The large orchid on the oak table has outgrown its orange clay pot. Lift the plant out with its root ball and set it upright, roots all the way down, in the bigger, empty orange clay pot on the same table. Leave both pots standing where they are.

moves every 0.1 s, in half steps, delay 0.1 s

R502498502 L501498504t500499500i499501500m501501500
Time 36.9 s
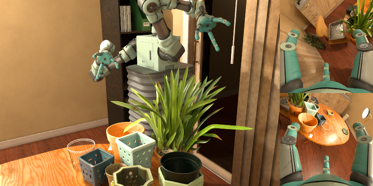C517 R440569610499537407400499501142t500418647i571541647m429541647e414599703 L580527548516554418402498480142t500582647i571459647m429459647e507486571

L501498504504500497500t500491500i492505500m508505500
L497500507509498491500t500488500i490506500m510506500
R501496504 L493504509516496484500t500489500i490506500m510506500
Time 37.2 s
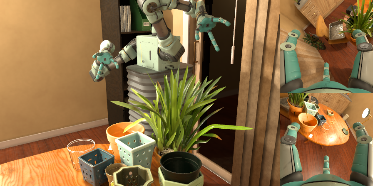C517 R440569610499537407400499501142t500418647i571541647m429541647e414599703 L579527548516554418402498480142t500580647i569461647m431460647e507486571

L486508512525494474500t500492500i491505500m509505500
L478514513534494467500t500494500i490505500m510505500
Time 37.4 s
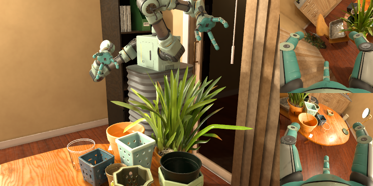C517 R440569610499537407400499501142t500418647i571541647m429541647e414599703 L579527549518556419402502479125t500571647i561465647m439465647e505488570

R500498502 L470518516544494457500t500495500i490505500m510505500
L466520519550496452500t500495500i490505500m510506500
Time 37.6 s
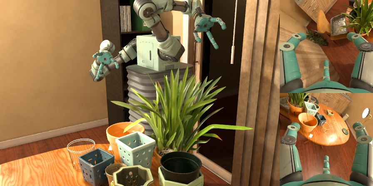C517 R440569610499537407400499501142t500418647i571541647m429541647e414599703 L578528550524560424403511478115t500566647i556468647m444468647e500493568

L462522520553496450500t500493500i490506500m510506500
L462522520556498452500t500492500i490506500m510506500
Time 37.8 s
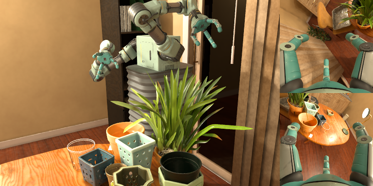C517 R440569610499537407400499501142t500418647i571541647m429541647e414599703 L576530551533566432406525479104t500563647i550471647m450471647e494501565

L462522520556500452500t500492500i492505500m504502500e420644489
L466522519556502452500t500492500i496503500m504502500e425642499
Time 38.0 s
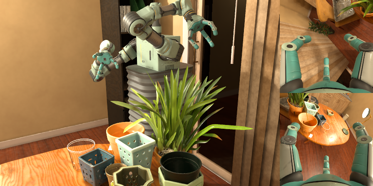C517 R440569610499537407400499501142t500418647i571541647m429541647e414599703 L573532552542569441410540482091t500559647i544474647m456474647e487512563

L466522519555502450500t500492500i497502500m503502500
L470522518555502450500t500491500
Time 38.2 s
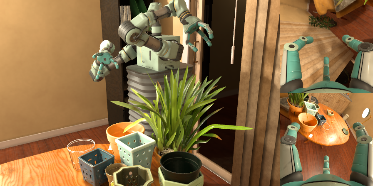C517 R440569610499537407400499501142t500418647i571541647m429541647e414599703 L570534554551571451416553489084t500554647i540477647m458475647e482521562

L472522518555504450500t500499499i494504499m506504499
L474524518555504450500t500490498i484509496m517510496
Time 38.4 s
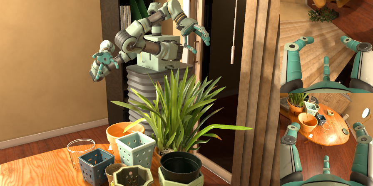C517 R440569610499537407400499501142t500418647i571541647m429541647e414599703 L568535555560570461424565498078t500549647i539477647m460477647e478532563

L476524518555504450500t500496499i496502499m504502499
L480524517553504448500t500498501i505497501m496498501
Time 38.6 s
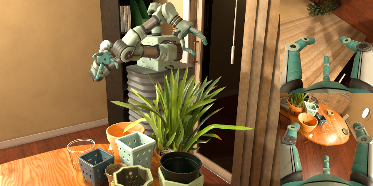C517 R440569610499537407400499501142t500418647i571541647m429541647e414599703 L566538557571565472436576511061t500544646i531482645m469482645e474548564

L482522517553504448500t500502501e485660535
L484522514551504446500
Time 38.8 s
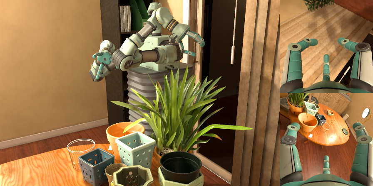C517 R440569610499537407400499501142t500418647i571541647m429541647e414599703 L565539559579558479447581523067t500544646i535480646m465480646e473560565

L484524512551504446500
L484526512551502444500m499499500
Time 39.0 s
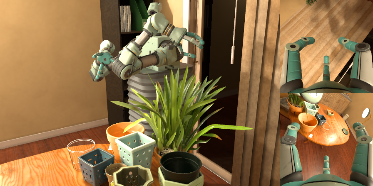C517 R440569610499537407400499501142t500418647i571541647m429541647e414599703 L563541560586548485459584534073t500544647i538478647m462478647e473572568

L486526512551502444500
L487526510551500444500
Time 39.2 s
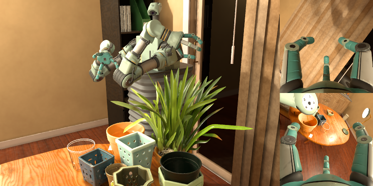C517 R440569610499537407400499501142t500418647i571541647m429541647e414599703 L563542560591540489468585542073t500544647i539478647m462478647e474578570

L489524510548500442500e554660569
L489524508548498442500e565654575
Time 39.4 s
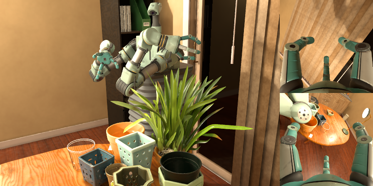C517 R440569610499537407400499501142t500418647i571541647m429541647e414599703 L561544561596527493481583553073t500545647i539478647m461478647e477590574

L489526506546498441500e579650584
L489526506544496441500e591642586
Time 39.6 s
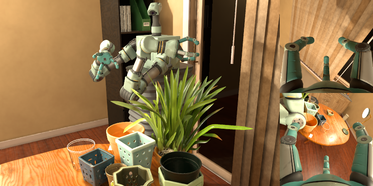C517 R440569610499537407400499501142t500418647i571541647m429541647e414599703 L561545562599513496493577563073t500545647i539478647m461478647e481602579

L491528505544496441500e602634590
L490526503544494439500e610622591
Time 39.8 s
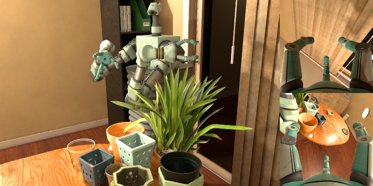C517 R440569610499537407400499501142t500418647i571541647m429541647e414599703 L559548562600494497506568573073t500545647i539478647m461478647e492618588

L490526503542492439500e617610594
L488526504541490437500e627598595
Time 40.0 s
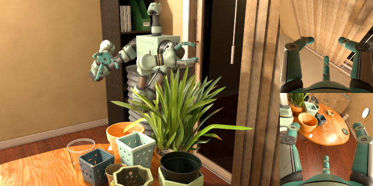C517 R440569610499537407400499501142t500418647i571541647m429541647e414599703 L559549562598483497513560579073t500545647i539478647m461478647e496623591

L488528504539490438500e648586586
L488530504537490436500e659574582
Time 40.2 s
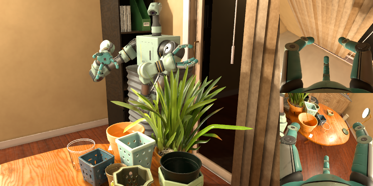C517 R440569610499537407400499501142t500418647i571541647m429541647e414599703 L558550562594467497520549585073t500545647i539478647m461478647e505631598

L488530502537488436500e667560579
L488532502535486436500e674544574
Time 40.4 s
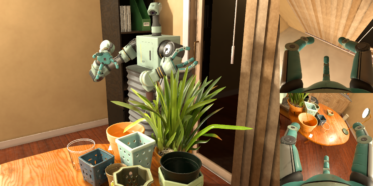C517 R440569610499537407400499501142t500418647i571541647m429541647e414599703 L557552563588453495525537590073t500545647i539478647m461478647e517637604

L486532502535486436500e668528575
L486534502533484435500e657514578
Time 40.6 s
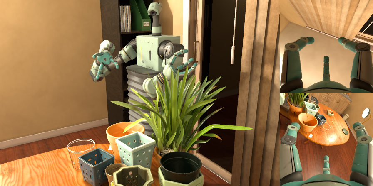C517 R440569610499537407400499501142t500418647i571541647m429541647e414599703 L555554562579439493527524593073t500545647i539478647m461478647e530641610

L484534502531484435500
L484536504531484433500
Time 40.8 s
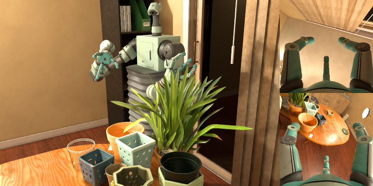C517 R440569610499537407400499501142t500418647i571541647m429541647e414599703 L554556562568428490527511596073t500545647i539478647m461478647e542643615

L484536504529482433500
L485538506529482433500
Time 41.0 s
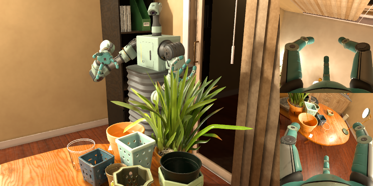C517 R440569610499537407400499501142t500418647i571541647m429541647e414599703 L552560562552416485522497597073t500545647i539478647m461478647e558642624

L487540506527482433500
L485542506527480433500
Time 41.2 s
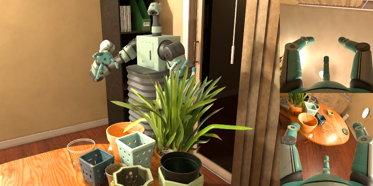C517 R440569610499537407400499501142t500418647i571541647m429541647e414599703 L550561563541411482518489598073t500545647i539478647m461478647e562641627

L483542507525480434500e599458571
L483544507524480432500e593452567
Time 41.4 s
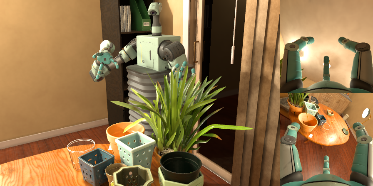C517 R440569610499537407400499501142t500418647i571541647m429541647e414599703 L549565563526406478511480597073t500545647i539478647m461478647e571638632

L485546506524480432500
L488550504524480432500
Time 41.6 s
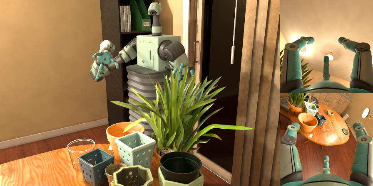C517 R440569610499537407400499501142t500418647i571541647m429541647e414599703 L547568563511404473501473596073t500545647i539478647m461478647e578635637

L490552501524478432500
L494554499525476434500e567442559
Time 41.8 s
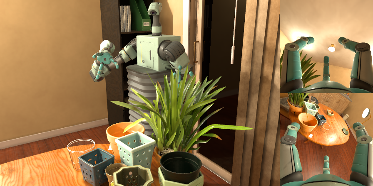C517 R440569610499537407400499501142t500418647i571541647m429541647e414599703 L545572563492406466489467594073t500545647i539478647m461478647e588629644

L497558494525476434500e555444559
L500562488527474435500
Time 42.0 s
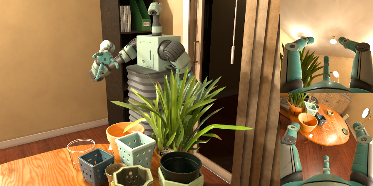C517 R440569610499537407400499501142t500418647i571541647m429541647e414599703 L544576563482410461480465591073t500545647i539478647m461478647e591626646

L503566479529474435500
L508568469529470437500
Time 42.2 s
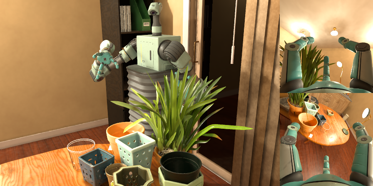C517 R440569610499537407400499501142t500418647i571541647m429541647e414599703 L543580562470417454468463587073t500545647i539478647m461478647e595623651

L512570458530470439500
L514570445530466439500
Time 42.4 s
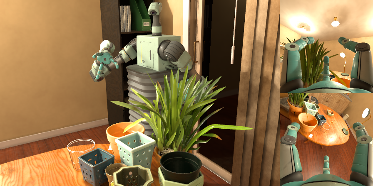C517 R440569610499537407400499501142t500418647i571541647m429541647e414599703 L543586560460426446456464582074t500545647i539478647m461478647e598619654

L515568435532466441500
L513566423532464441500
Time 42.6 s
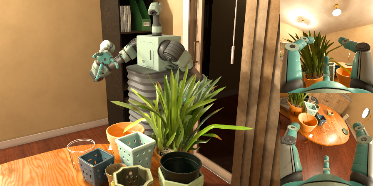C517 R440569610499537407400499501142t500418647i571541647m429541647e414599703 L544591556454437437444466575074t500545647i539478647m461478647e600616655

L510562414534466443500
L505560406532468443500
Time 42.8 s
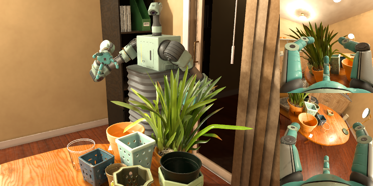C517 R440569610499537407400499501142t500418647i571541647m429541647e414599703 L545597550452449429432470567074t500545647i539478647m461478647e601615655

L500556403532470445500
L497554408529472449500
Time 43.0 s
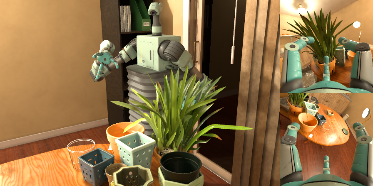C517 R440569610499537407400499501142t500418647i571541647m429541647e414599703 L545602543451463421423476559074t500545647i539478647m461478647e601616654

L494550416528476454500
L494548428524480458500
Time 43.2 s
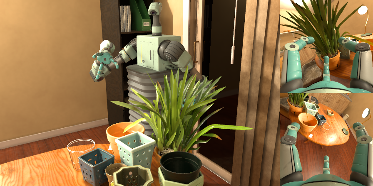C517 R440569610499537407400499501142t500418647i571541647m429541647e414599703 L544608534454478414415485550074t500545647i539478647m461478647e599620648

L491546439521486465500
L493540451516488471500
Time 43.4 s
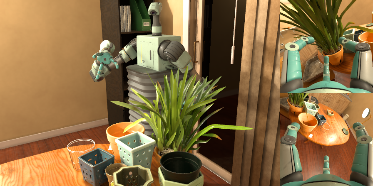C517 R440569610499537407400499501142t500418647i571541647m429541647e414599703 L544611529456486411412490546074t500545647i539478647m461478647e598622646

L493532463513492478500
L497522476
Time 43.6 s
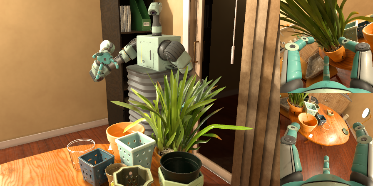C517 R440569610499537407400499501142t500418647i571541647m429541647e414599703 L543614525458494410410495543074t500545647i539478647m461478647e596624642

L498512486505496491500
hold
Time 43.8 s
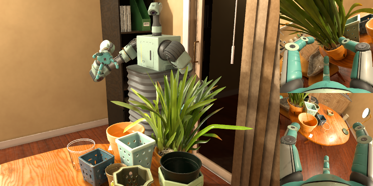C517 R440569610499537407400499501142t500418647i571541647m429541647e414599703 L543617522459499409409499541074t500545647i539478647m461478647e595626640

hold
hold
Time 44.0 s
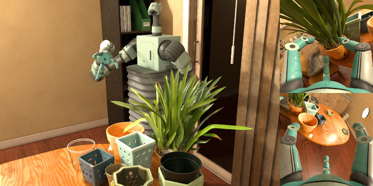C517 R440569610499537407400499501142t500418647i571541647m429541647e414599703 L542618522460499408408500540074t500545647i539478647m461478647e595626639

hold
hold
hold
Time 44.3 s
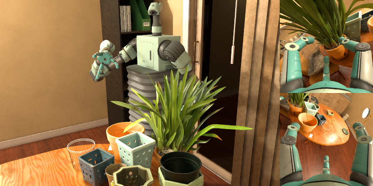C517 R440569610499537407400499501142t500418647i571541647m429541647e414599703 L542618521460500408408500540074t500545647i539478647m461478647e595626639

L501496504
L501494504
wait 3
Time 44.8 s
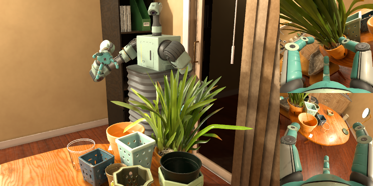C517 R440569610499537407400499501142t500418647i571541647m429541647e414599703 L542617522460500408408500540074t500545647i539478647m461478647e595626639

L500498500t500499500i499501500m501501500
L494496487498502502500t500491500i492505500m508505500
L486494472494502503500t500488500i489506500m510506500
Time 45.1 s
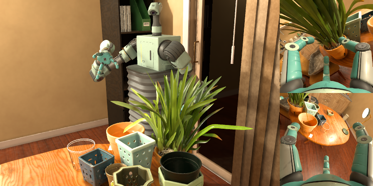C517 R440569610499537407400499501142t500418647i571541647m429541647e414599703 L542617522460500408408500540073t500544647i539478647m461478647e595626639

L477490453491502505500t500488500i489506500m511506500
L473490441489502506500t500488500i489506500m511506500
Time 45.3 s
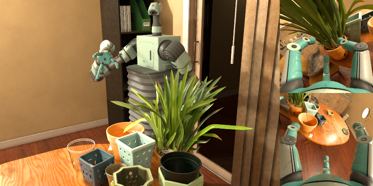C517 R440569610499537407400499501142t500418647i571541647m429541647e414599703 L542617520460499408408500540061t500538647i533481647m467481647e594627638

L472488435488502504500t500497499i496502499m504502499
L472490435t500489497i486508495m514508495
